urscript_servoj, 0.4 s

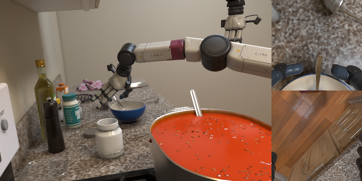R joints 170 7 66 88 -29 -86 -26, 460 22 250, 0 0 -100, 0 100 0, 126, tips 0 -75 145, 23 74 147, 0 74 147, -23 74 147. L joints 126 1 -44 27 62 -63 48, 887 319 79, 50 -15 -85, -30 -95 -1, 40, tips 0 30 129, 23 -100 131, 0 -27 130, -23 -98 133. Torso joints 115. Camera 187 1131 351, 57 -79 -22, -82 -57 -8
servoj([2.9652, 0.1288, 1.1441, 1.5390, -0.5072, -1.5009, -0.4495]) # right
rq_move(0) # right
set_thumb([0.000, -0.075, 0.145]) # right
set_index([0.023, 0.074, 0.147]) # right
set_middle([0.000, 0.074, 0.147]) # right
set_ring([-0.023, 0.074, 0.147]) # right
servoj([2.2056, 0.0167, -0.7739, 0.4696, 1.0785, -1.1012, 0.8338]) # left
rq_move(175) # left
set_thumb([0.000, 0.030, 0.129]) # left
set_index([0.023, -0.100, 0.131]) # left
set_middle([0.000, -0.027, 0.130]) # left
set_ring([-0.023, -0.098, 0.133]) # left
set_torso([0.115])

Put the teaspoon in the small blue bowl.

servoj([2.2478, 0.0020, -0.7685, 0.5301, 1.0767, -1.1040, 0.8068]) # left
rq_move(176) # left
set_index([0.023, -0.103, 0.128]) # left
set_ring([-0.023, -0.102, 0.129]) # left
